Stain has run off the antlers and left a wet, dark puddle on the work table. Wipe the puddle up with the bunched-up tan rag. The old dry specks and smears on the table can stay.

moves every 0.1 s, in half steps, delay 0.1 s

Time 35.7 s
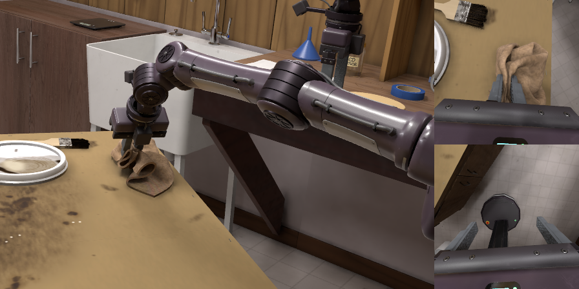C520 R564589571500600500539500592110e627523613 L467641595481587546593500537013e538575510

hold
hold
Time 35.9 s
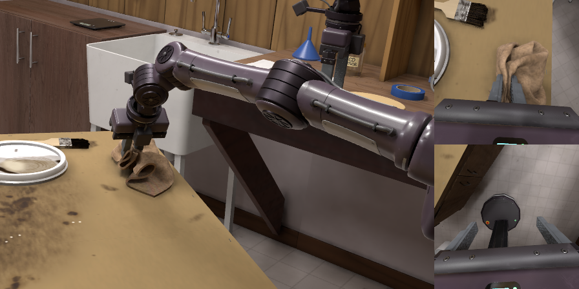C520 R564589571500600500539500592110e627523613 L467641595481587546593500537013e537574509

hold
hold
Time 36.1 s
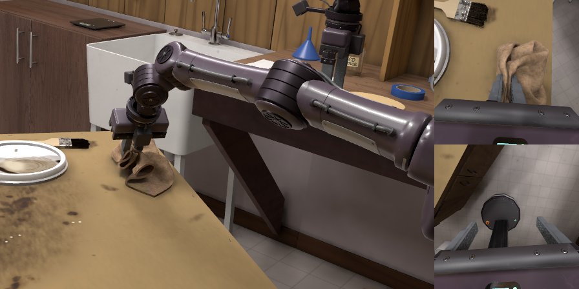C520 R564589571500600500539500592110e627523613 L467641594481587546593500537013e537574508

L507498495500500500540
L505498494500500500540
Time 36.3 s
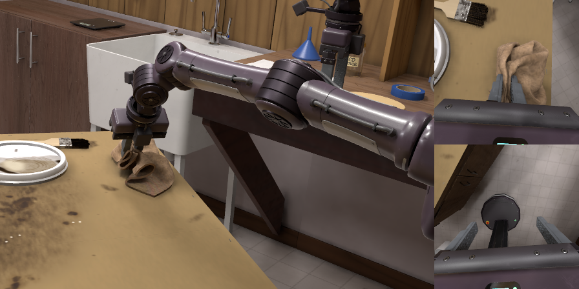C520 R564589571500600500539500592110e627523613 L467641595481587546593500537013e537574508

L504498495500500500540
L504498495500500500540
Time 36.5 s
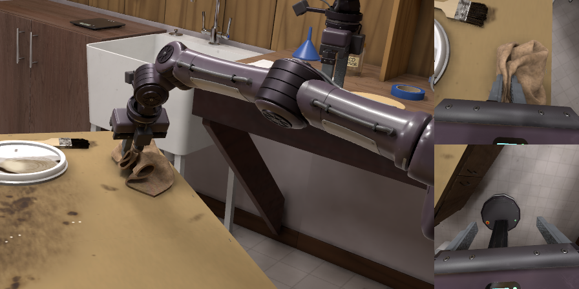C520 R564589571500600500539500592110e627523613 L467641594481587546593500537013e537574508

L504500495500500500540
L504498495502500499540
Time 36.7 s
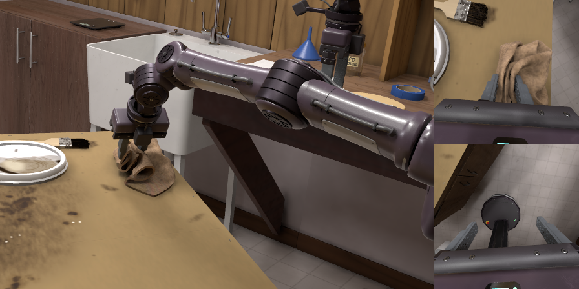C520 R564589571500600500539500592110e627523613 L467641595481587546593500537037e537574509

L504498495502500499529
hold
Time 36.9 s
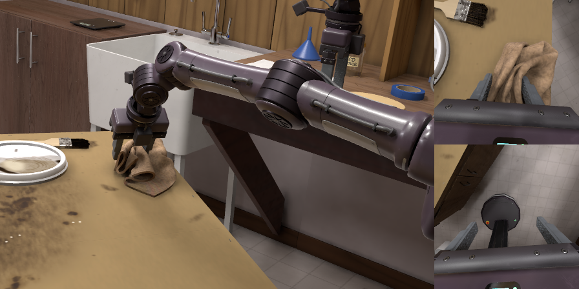C520 R564589571500600500539500592110e627523613 L467641595482587547593500537053e537574509

hold
L507500495
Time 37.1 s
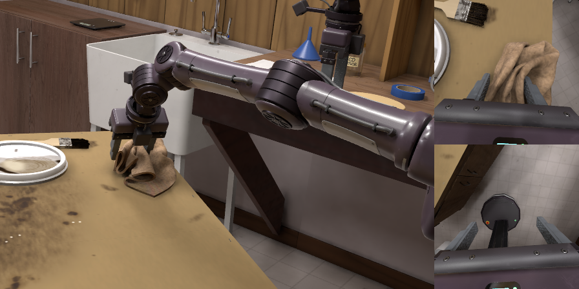C520 R564589571500600500539500592110e627523613 L467641594482587547593500537067e537574509

hold
L504498495
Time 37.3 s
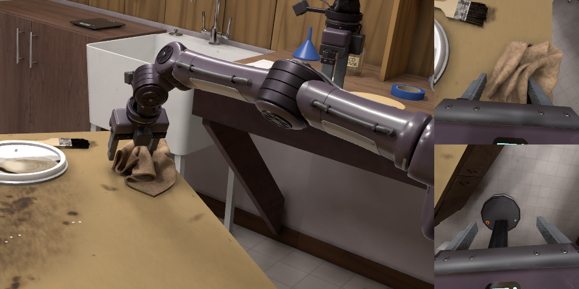C520 R564589571500600500539500592110e627523613 L467641595482587547593500537073e537574508

hold
hold
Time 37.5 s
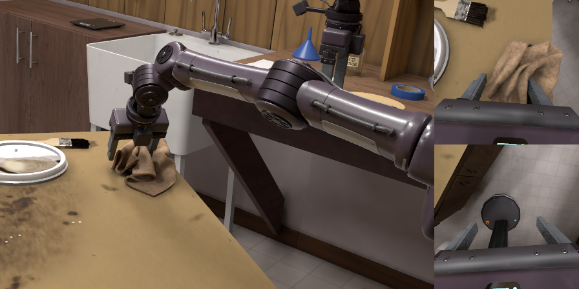C520 R564589571500600500539500592110e627523613 L467641594482587547593500537073e537574508

hold
L507484485497498499500
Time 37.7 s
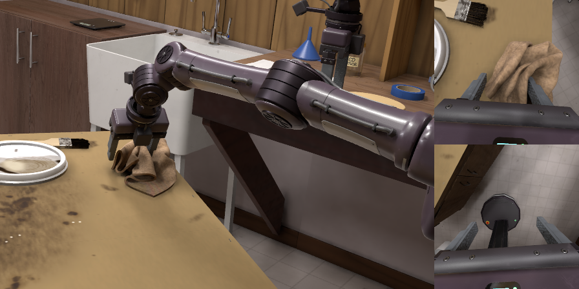C520 R564589571500600500539500592110e627523613 L467641594482587547593500537073e537574508

L510466476
L512454472497498499500
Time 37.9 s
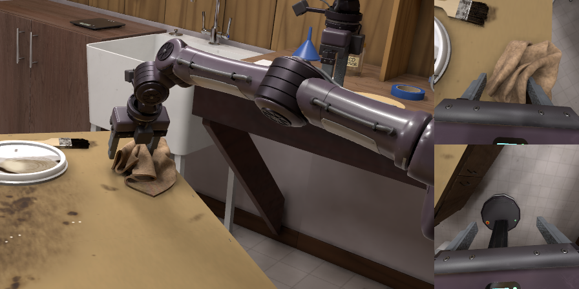C520 R564589571500600500539500592110e627523613 L468639593481587545593500538073e537573508

L513448467496498498537e494460477
L514442464493498497500e499456481
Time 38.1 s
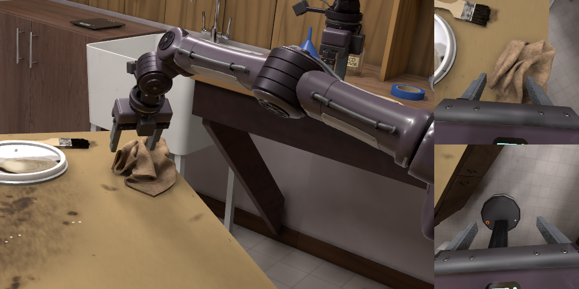C520 R564589571500600500539500592110e627523613 L469634590481588544592500539073e535568504

L513438462493498497500e504456485
L516440460493498497500
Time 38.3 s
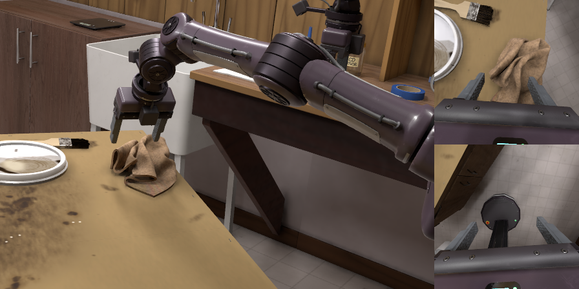C520 R564589571500600500539500592110e627523613 L470627587482589542592500539087e535562500

L520442455492496496500
L524446447494496495500
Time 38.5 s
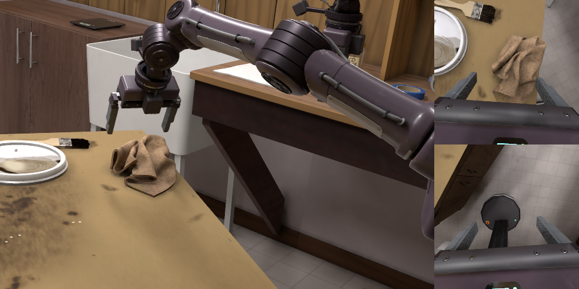C520 R564589571500600500539500592110e627523613 L472620582482590539591500540110e535557497

L526450443495498496500
L529452439493498497500
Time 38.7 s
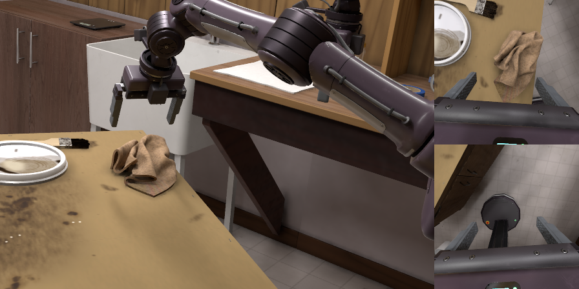C520 R565589571500600500539500592110e627523613 L474614577483591537591500542110e535552492

L532456437492498496500
L535462437492498496500
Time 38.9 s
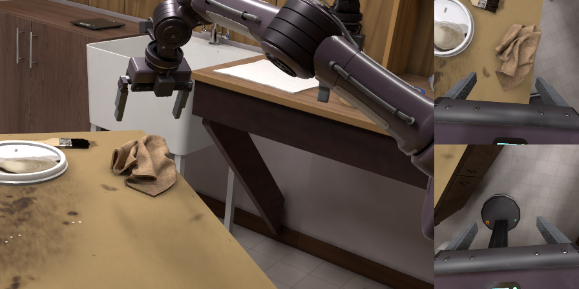C520 R564589571500600500539500592110e627523613 L478609570484592535591500542110e535547486

L536468439493496497500
L532474441493496497500
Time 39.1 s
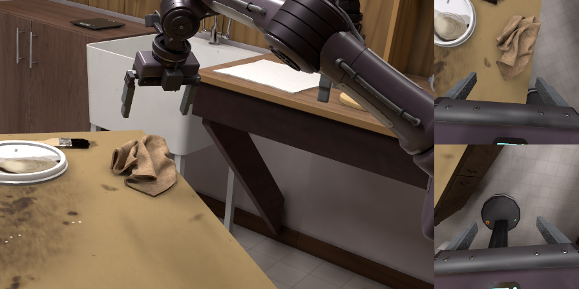C520 R564589571500600500539500592110e627523613 L481605563485593532590500543110e535544480

L531480442495498496500e507478457
L527484447496500498500
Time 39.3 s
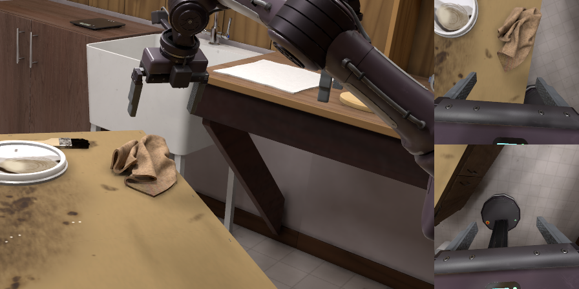C520 R564589571500600500539500592110e627523613 L485602557485594530589500545110e535541473

L523488455496500498500
L515494475
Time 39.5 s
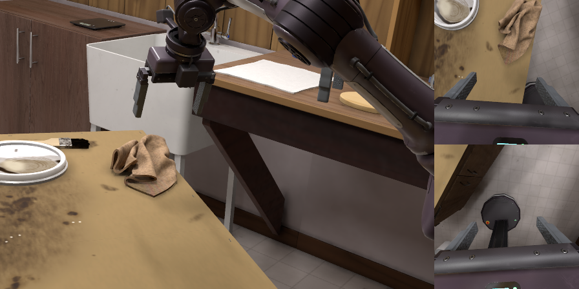C520 R564589570500600500539500592110e627523613 L488601552485595529589500545110e536539468

L507498493
hold
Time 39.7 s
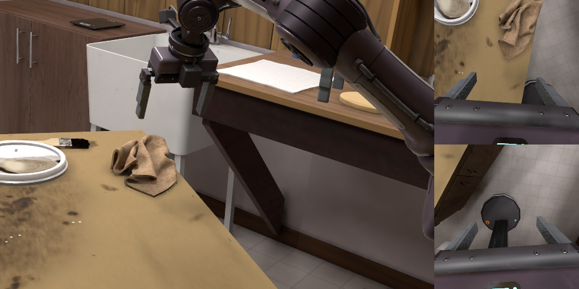C520 R564589570500600500539500592110e627523613 L489601549486595528589500545110e537538465

hold
hold
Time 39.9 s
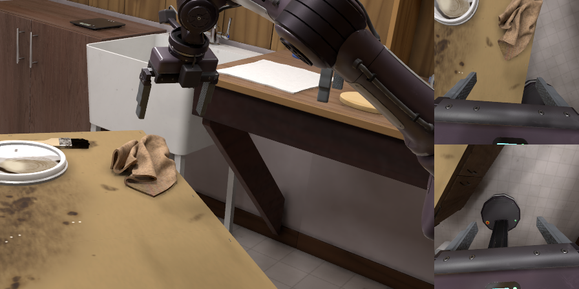C520 R564589571500600500539500592110e627523613 L489601550486595528589500545110e537538465

hold
L502498499
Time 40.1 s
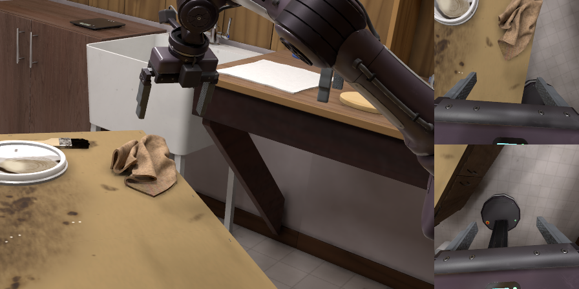C520 R564589571500600500539500592110e627523613 L489601550486595528589500545110e537538465

L501498502
hold
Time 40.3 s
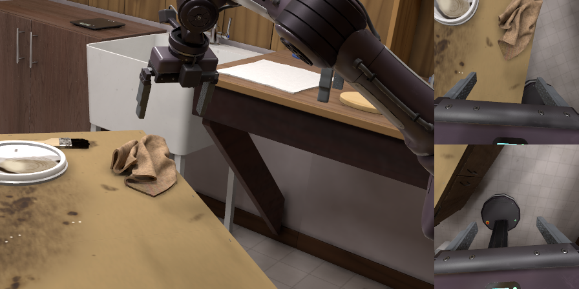C520 R564589570500600500539500592110e627523613 L489600550486595528589500545110e537538465

hold
hold
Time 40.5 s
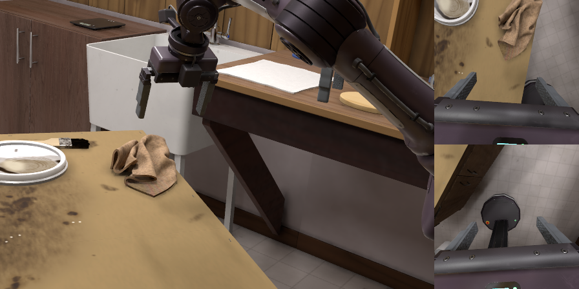C520 R564589571500600500539500592110e627523613 L488600550486595528589500545110e537538466

L502498499
hold
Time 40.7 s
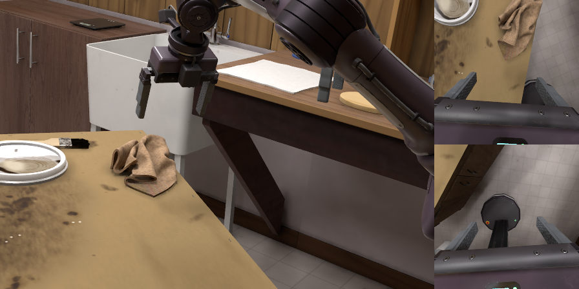C520 R564589571500600500539500592110e627523613 L488600550486595528589500545110e537538466

hold
hold
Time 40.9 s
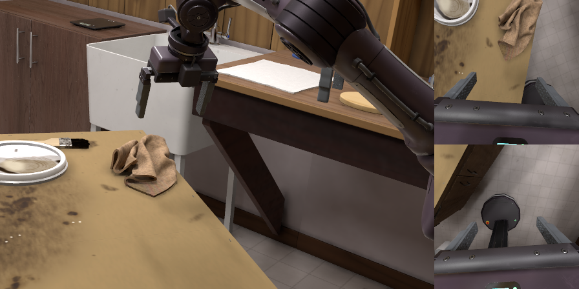C520 R564589570500600500539500592110e627523613 L488600550486595528589500545110e537538466

hold
hold
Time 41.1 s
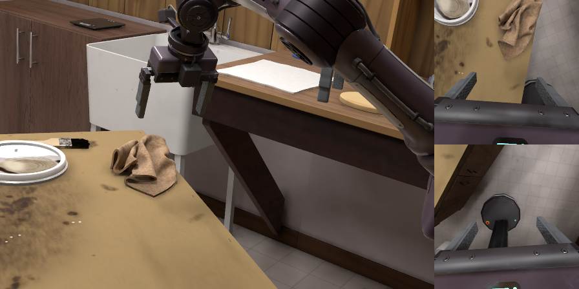C520 R564589571500600500539500592110e627523613 L488600550486595528589500545110e537538466

hold
hold
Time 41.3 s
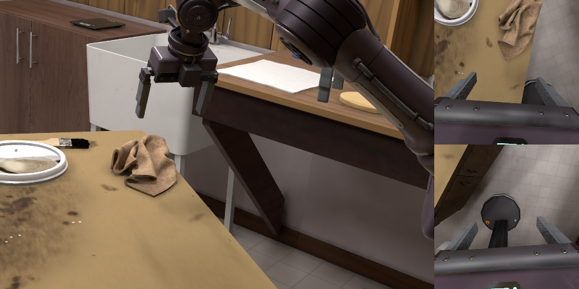C520 R564589571500600500539500592110e627523613 L488600550486595528589500545110e537538466

hold
hold
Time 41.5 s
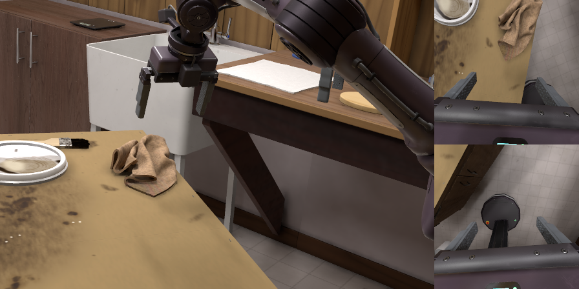C520 R564589571500600500539500592110e627523613 L488600550486595528589500545110e537538466

hold
hold
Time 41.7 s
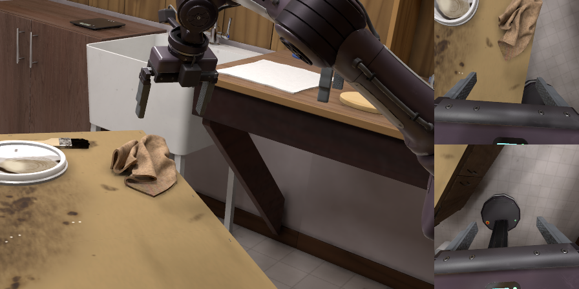C520 R564589571500600500539500592110e627523613 L488600550486595528589500545110e537538466

done
